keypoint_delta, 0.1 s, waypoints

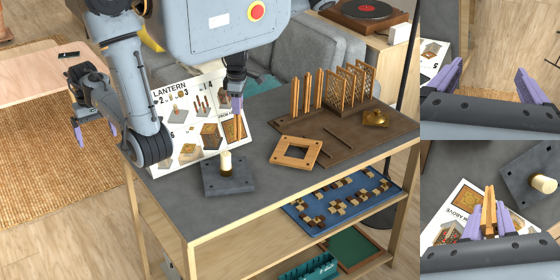R 47 940 1486, 0 100 0, -26 0 -97, 25. L -389 856 1230, 0 100 0, -88 0 -48, 94. Base. Camera 1966, -3 59 81, 100 5 0

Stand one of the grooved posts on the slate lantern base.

R454500469489499477510499524 L500501500 B500500500
